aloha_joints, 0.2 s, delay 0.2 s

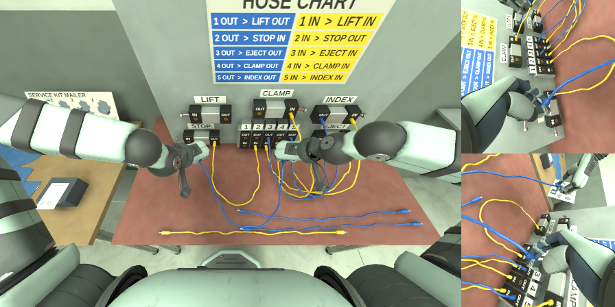R joints 126 61 65 137 52 9 -94, 436 -174 1092, 39 -24 -89, 35 93 -10, 8, tips 12 28 105, 21 48 105, 6 49 105, -9 36 47. L joints 136 31 51 139 47 27 -49, 438 113 1085, 34 28 -89, -64 77 0, 8, tips 13 -28 105, 19 -49 106, 2 -47 105, -9 -36 46. Torso joints 824. Base. Head 0 54. Camera 131 2 1546, 58 0 -82, 0 -100 0
[2.381, 0.533, 0.898, 2.434, 0.821, 0.472, -0.850, 0.10, 0.013, -0.028, 0.105, 0.019, -0.049, 0.106, 0.002, -0.047, 0.105, -0.009, -0.036, 0.046, 2.197, 1.058, 1.143, 2.386, 0.911, 0.156, -1.642, 0.10, 0.012, 0.028, 0.105, 0.021, 0.048, 0.105, 0.006, 0.049, 0.105, -0.009, 0.036, 0.047, 0.824, 0.000, 0.000, 0.000, 0.002, 0.947]

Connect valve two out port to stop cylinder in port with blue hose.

[2.388, 0.532, 0.900, 2.441, 0.824, 0.469, -0.841, 0.00, 0.016, -0.052, 0.095, 0.017, -0.037, 0.101, 0.004, -0.036, 0.099, -0.009, -0.036, 0.046, 2.202, 1.063, 1.144, 2.395, 0.914, 0.157, -1.638, 0.00, 0.016, 0.050, 0.096, 0.018, 0.037, 0.100, 0.005, 0.040, 0.101, -0.009, 0.036, 0.047, 0.824, 0.029, 0.018, 0.000, 0.002, 0.947]
